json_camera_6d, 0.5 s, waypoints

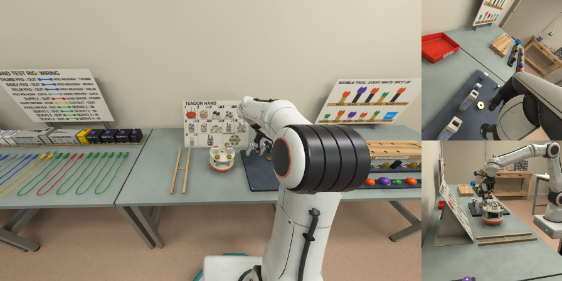R 289 54 785, -1 79 61, 100 -1 4, 18, tips 21 39 177, 22 94 178, 9 62 105, -14 57 94, -30 56 84. Base. Camera 620, 0 -78 -62
{"arm": {"position": [0.289, 0.054, 0.785], "rotation": [-0.039, -0.613, 0.789, 0.999, -0.015, 0.037], "gripper": 0.018, "thumb": [0.021, 0.039, 0.177], "index": [0.022, 0.094, 0.178], "middle": [0.009, 0.062, 0.105], "ring": [-0.014, 0.057, 0.094], "little": [-0.030, 0.056, 0.084]}, "base": [0.000, 0.000, 0.000]}

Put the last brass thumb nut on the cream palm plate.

{"arm": {"position": [0.343, 0.076, 0.820], "rotation": [-0.281, -0.600, 0.749, 0.960, -0.176, 0.219], "gripper": 0.018, "thumb": [0.021, 0.040, 0.176], "index": [0.021, 0.094, 0.178], "middle": [0.009, 0.062, 0.105], "ring": [-0.014, 0.057, 0.093], "little": [-0.031, 0.056, 0.084]}, "base": [0.000, 0.000, 0.000]}
